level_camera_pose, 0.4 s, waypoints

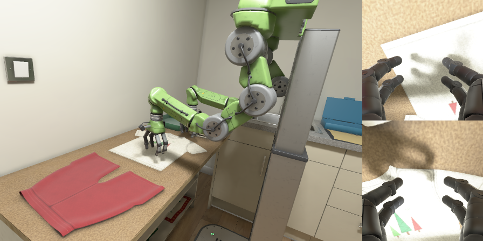R 91 402 1129, 1 100 0, 68 -1 -73, 66, tips 18 -39 147, 18 43 147, -18 43 147, -18 -42 147. L -89 400 846, 1 100 1, -69 0 73, 65, tips 18 39 147, 18 -42 147, -18 -42 147, -18 42 147. Base. Camera 466, 3 28 96, 100 -10 0
R523601532501600500568499427066t500500500i500500500m500500500r500500500 L478600462501600501431500573065t500500500i500500500m500500500r500500500 B500500500

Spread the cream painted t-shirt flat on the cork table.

R519607533500600500583500444052t500507500i500492500m500492500r500507500 L476607457501600500417501556051t500493500i500507500m500507500r500493500
